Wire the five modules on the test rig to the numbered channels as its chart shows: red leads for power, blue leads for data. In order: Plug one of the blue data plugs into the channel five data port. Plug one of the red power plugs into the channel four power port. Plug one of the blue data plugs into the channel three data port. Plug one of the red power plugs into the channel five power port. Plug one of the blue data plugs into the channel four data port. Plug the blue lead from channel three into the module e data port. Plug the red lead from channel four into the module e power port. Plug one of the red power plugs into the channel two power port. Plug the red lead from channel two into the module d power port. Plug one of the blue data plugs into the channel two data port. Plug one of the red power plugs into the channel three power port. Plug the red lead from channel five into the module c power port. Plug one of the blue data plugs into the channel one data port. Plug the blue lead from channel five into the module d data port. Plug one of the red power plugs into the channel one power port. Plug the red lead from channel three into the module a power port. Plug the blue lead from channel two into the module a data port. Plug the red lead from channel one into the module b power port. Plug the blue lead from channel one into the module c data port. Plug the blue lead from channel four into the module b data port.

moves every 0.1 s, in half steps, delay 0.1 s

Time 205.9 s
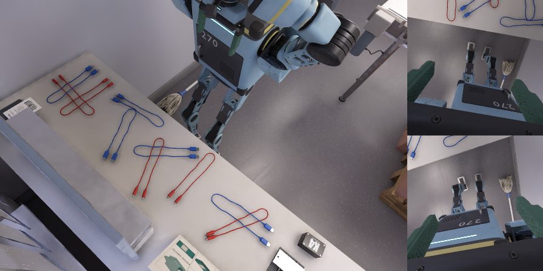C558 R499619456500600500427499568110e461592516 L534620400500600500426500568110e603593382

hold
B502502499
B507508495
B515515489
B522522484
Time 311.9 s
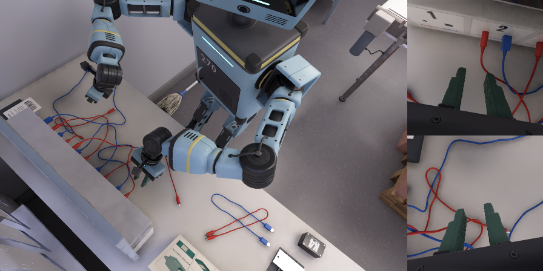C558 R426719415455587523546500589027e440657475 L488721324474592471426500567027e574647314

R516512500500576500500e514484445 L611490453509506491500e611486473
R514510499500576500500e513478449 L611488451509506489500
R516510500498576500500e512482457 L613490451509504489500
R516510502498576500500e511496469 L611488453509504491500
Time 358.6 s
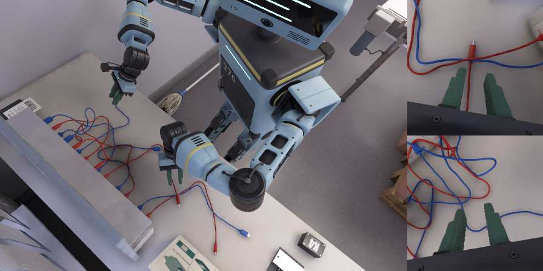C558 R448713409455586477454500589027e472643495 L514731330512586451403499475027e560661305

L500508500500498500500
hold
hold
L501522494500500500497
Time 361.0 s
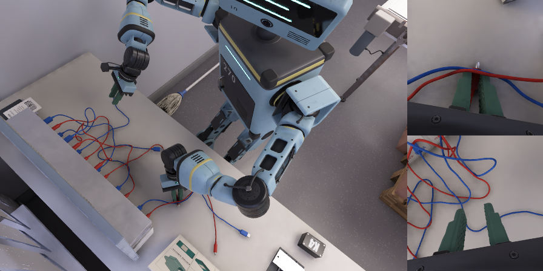C558 R448713409455586477454500589027e472643495 L518746317514585450404499472011e566667302

L491470531500502500500
L485450549502506500500
L484438557502506500500
L484424557500506500500
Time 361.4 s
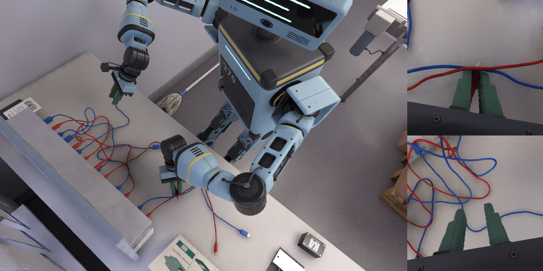C558 R448713409455586477454500589027e472643495 L516736326512586450403499475011e562663304

L485414549500510500500e472440519
L490400523500516500500e491416507
L488388495500524498500e515400495
L479392466500544498500e540404484
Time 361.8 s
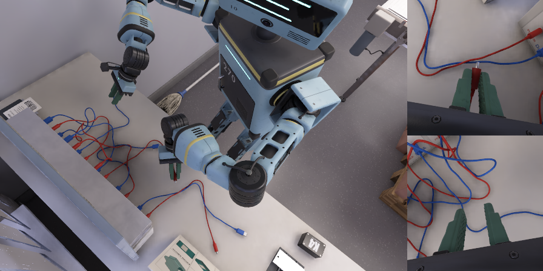C558 R447713409455586477454500589027e472643495 L513715331506586449401499487011e560647305

L467398448500564500500e563424470
L460408438500574500500
L456424435500576498500
L458460439500566500500
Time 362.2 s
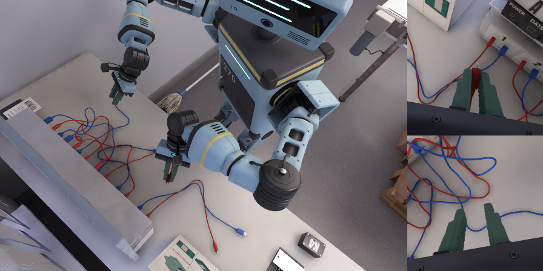C558 R448713409455586476454500589027e472643495 L505695319481586453407500538011e575635298

L463506446500552500500
L466546454500530500500
R498500500 L466564458500514500500
L469556465500508500500
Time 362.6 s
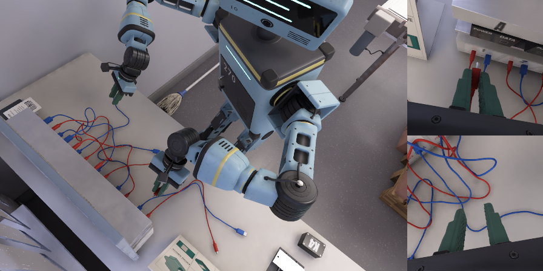C558 R448713409455586477454500589027e472643495 L497702309470586459420500560011e580640295

L475534469500508500500
L486512482
hold
L498500500
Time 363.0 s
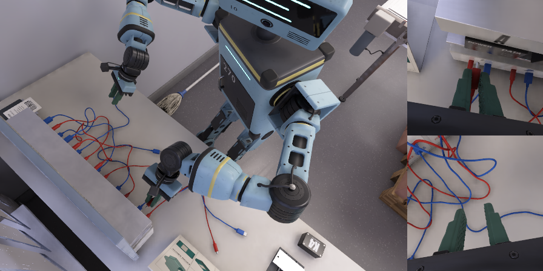C558 R448713409455586477454500589027e472643495 L494706304468586461422500563011e580643295

hold
hold
L498498496
L497498492500500502500
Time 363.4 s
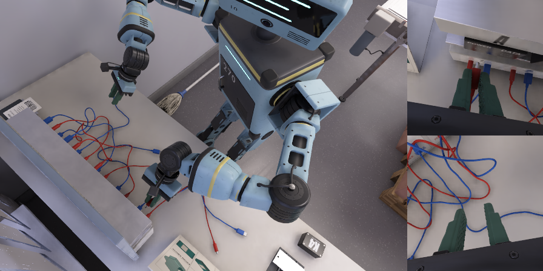C558 R447713409455586477454500589027e472643495 L494706304468586461422500563011e580643295

L497498490
L497500488498500500500
L497498488498500500500
L495500489
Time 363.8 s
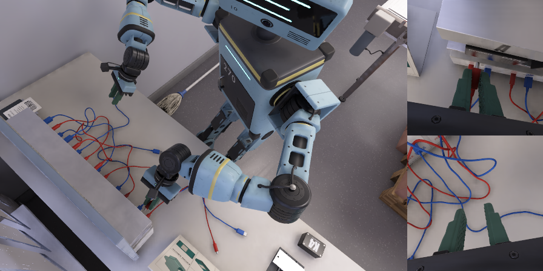C558 R448713409455586477454500589027e472643495 L493706301468586460422500563011e580643294

L493500491
L493500491
L493500491
L493500491
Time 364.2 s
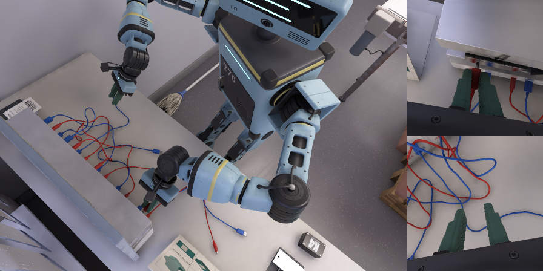C558 R448713409455586477454500589027e472643495 L492706300468586460422500563011e580643295

L491500489
L489500487
L487500485
L486500482
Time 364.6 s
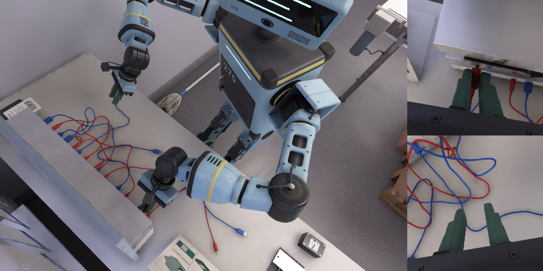C558 R448713409455586476454500589027e472643495 L491706299468586461422500563011e579644295

L484500480
L482500478
L498502498500500500500
L498500496498500502500
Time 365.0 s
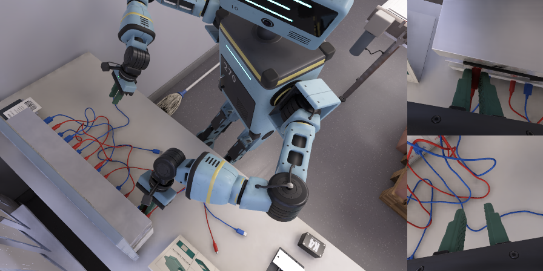C558 R448713410455586476454500589027e472643495 L490706298469587461422500563011e578644295

hold
L496500496
hold
hold
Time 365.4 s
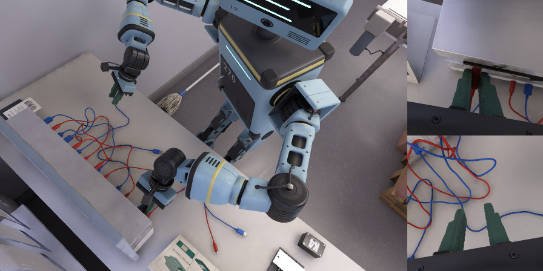C558 R448713409455586476454500589027e472643495 L490706298468586461422500563011e579644295

R499502510505500488500 L498500498498500504500
R499502526510500479500 L500500500498500504515
R500498560510500479500
R503498595510500483500 L502496502
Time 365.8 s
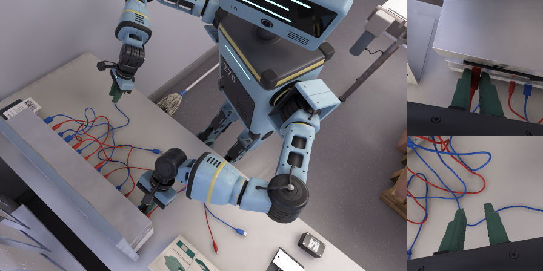C558 R448713415465592481454501589027e473642499 L490706298467585460422500563026e579644295

R502500621507500487500 L511486513
R503500627507500487500 L518472526500498500500
R503500627507502487500e544506601 L522468544500486500500
R503500627507502487500e551508598 L522472562500468500500
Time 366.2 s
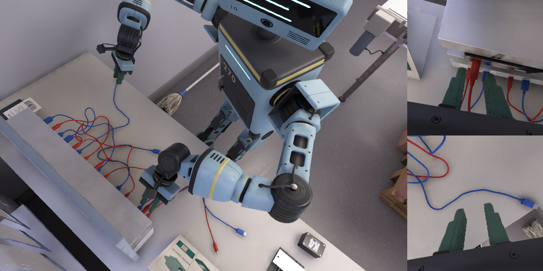C558 R448712442474596486455500589027e480643522 L494701303469585458420499559026e580641295

R501500627507500487500e555516592 L510496577500450500500
R503502629507500487500e561524589 L500524584502434498500
R501498627507500489500e563524577 L491534586502426500500
R502500625507500487500 L494538584500426500500
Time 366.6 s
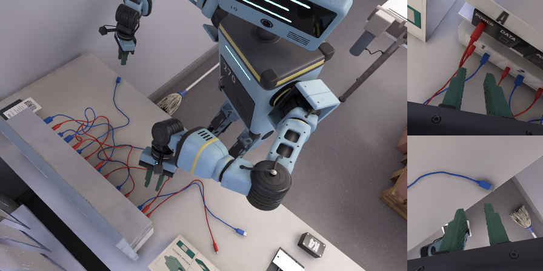C558 R449712469483598491455501589027e494648541 L494704321489586450402498519026e562641305

R504502619507502487500 L494540582500426500500
R503498609507502489500 L494538584502426500500e420522578
R502498583507500493500 L494540584502426500500e430512581
R500500556505500494500 L494538582500426500500e439508584
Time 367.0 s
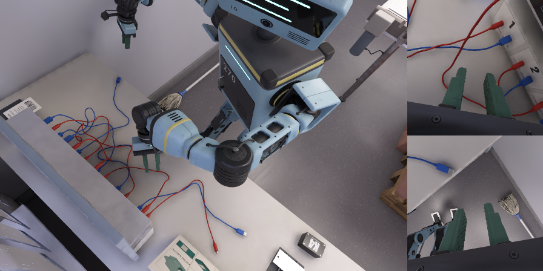C558 R450712491491599495455501589027e505653552 L493712339517586452407499464026e544646322

R499500528 L492538582500426502500e450522577
L490538581502428502500e459536568
L494542582502428502500
L494538580502428502500
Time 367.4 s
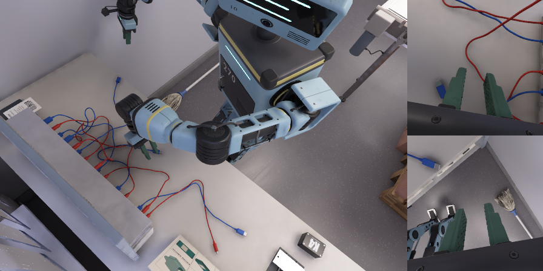C558 R450713495493600496455500589027e506654553 L491721357539587469439498420026e534653337

R500498500 L493544574502430502500
L494552562502438500500
L497550534500456500500
L499542510500474502500
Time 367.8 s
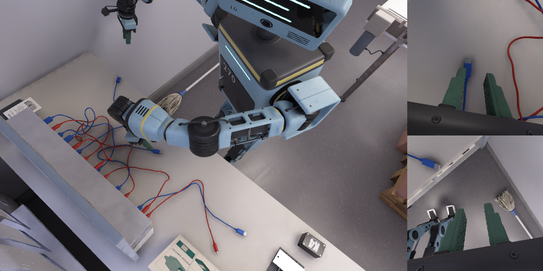C558 R450712495492600496455500589027e506654553 L490731369548587489480499402026e531663346

L500524500
L500508500500498500500
L500500500500500500500
hold
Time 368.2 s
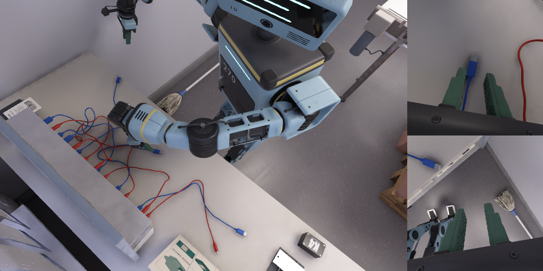C558 R450712495492600496455500589027e507654553 L490734369548587491485499401026e531665346

hold
L508514499500500498500
L514530499502502496500
L516542500502502496500
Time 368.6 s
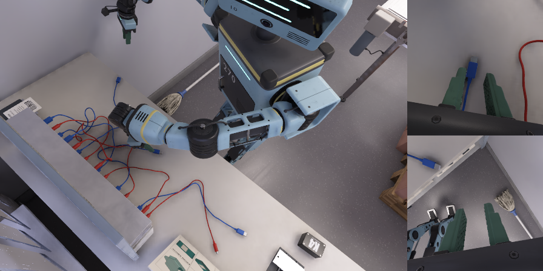C558 R450712495492600496455500589027e506654553 L491737369549587492484500401026e532667345

L514542499
L508538501500500498500
L502528500
L500516502
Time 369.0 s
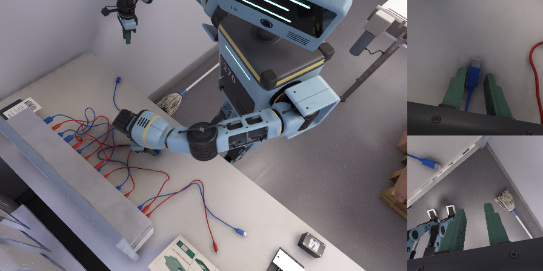C558 R450712495492600496455500589027e506654553 L493744369551586492484500401026e532671346

L500506500
hold
L500500500500500500473
L500500500
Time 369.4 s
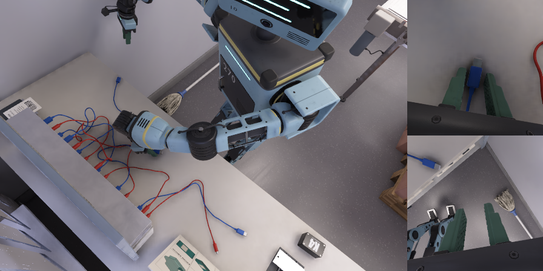C558 R450712495492600496455500589027e506654553 L493746369551586492484500401021e532672347

hold
hold
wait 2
L500480500500504500500
L500456500500506500500
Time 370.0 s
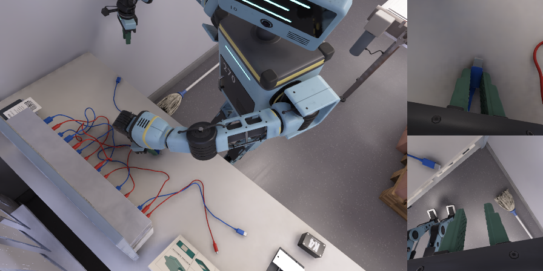C558 R450712495492600496455500589027e506654553 L493746369551586492483500401015e532672347

L498432496500512502500
L501420490500520500500
L501414472500540500500
L499420452500560500500e506426477
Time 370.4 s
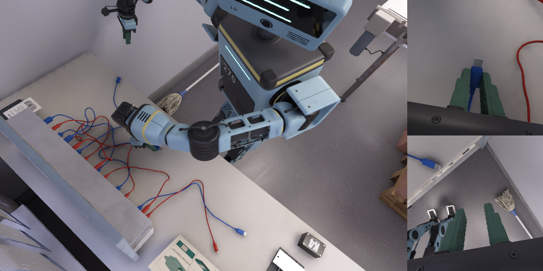C558 R450712495492600496455500589027e506654553 L493730368548586485471500404015e533661341

L498432440500572500500e511420475
L499444434500574500500e518430466
L499452432500576498500
L497452431500576500500
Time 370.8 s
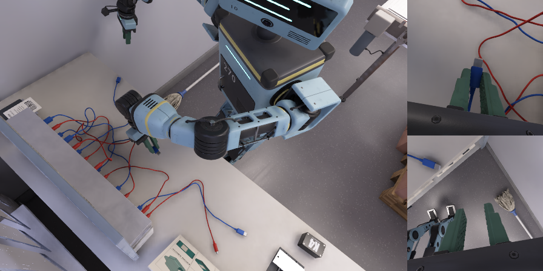C558 R450713495492600496455500589027e506654553 L493716355534586463426500432015e537645334

L497450433500576500500
L497450433500576500500
L497450431500576500500
L499452432502576500500
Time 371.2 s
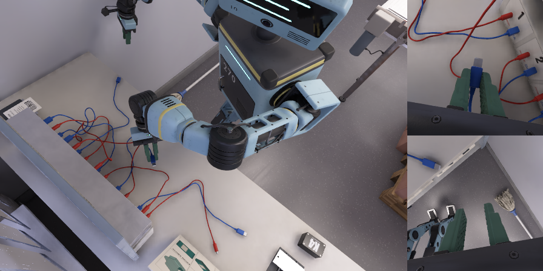C558 R450712495492600496455500589027e507654553 L492705340508586450401500484015e548635320

L499452434502576500500
L497452433500576500500
L497468433500570500500
L496492437500560500500
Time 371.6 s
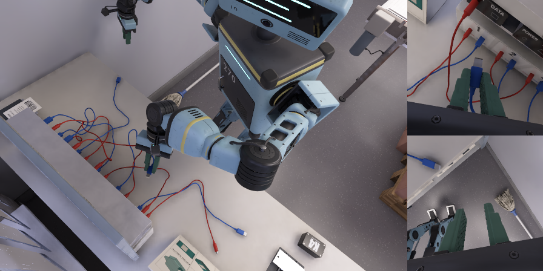C558 R450712495492600496455500589027e507654553 L492695325480587454408500539015e565630306

L485528446500538500500
L474556457500516500500
L473558467500508500500
L478538476500510500500
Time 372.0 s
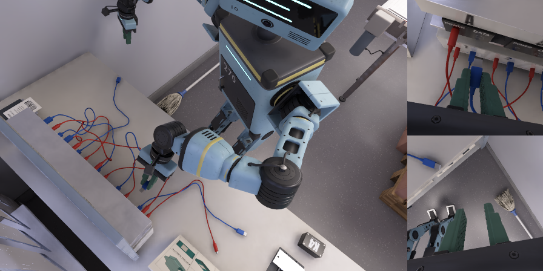C558 R450712495492600496455500589027e506654553 L488703314470587460420500560015e570637301

L489518487
hold
hold
L500500500
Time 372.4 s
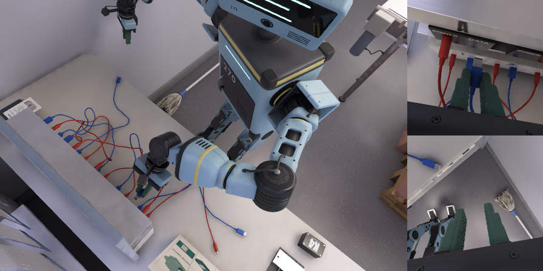C558 R450712495492600496455500589027e506654553 L486706312468587461422500563015e570638300

hold
hold
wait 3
L498500496
L497500492498502500500
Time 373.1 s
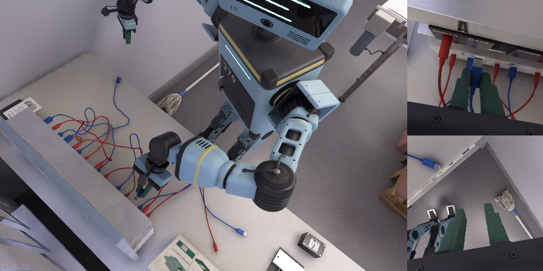C558 R450712495492600496455500589027e506654553 L486706312469587461422500563015e570638300

L497500488
L497498488
L497498488500500502500
L497500490
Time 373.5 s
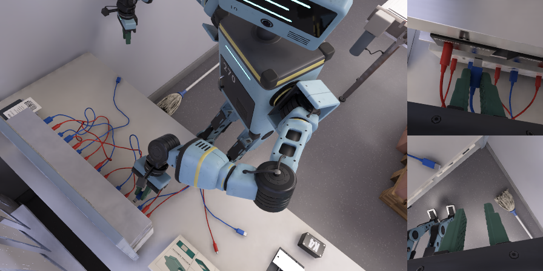C558 R450712495492600496455500589027e506654553 L485706309468586461423500563015e570638300

L495500491
L493500491
L493500491
L493500491
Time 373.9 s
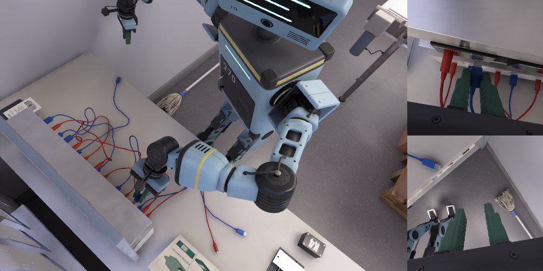C558 R450712495492600496455500589027e506654553 L484706307468586461423500563015e570639300

L493500489
L491500489
L489500487
L489500487
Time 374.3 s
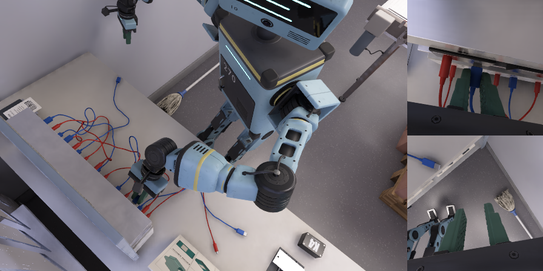C558 R450712495492600496455500589027e506654553 L483706306468587461423500564015e570639300

L488502483498500502500
L486502480
L484502478
L484500480
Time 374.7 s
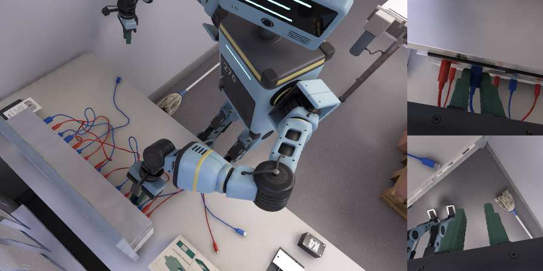C558 R450712495492600496455500589027e506654553 L482706305469587461423500564015e569639301

L482500478
L496502496498500502500
hold
hold
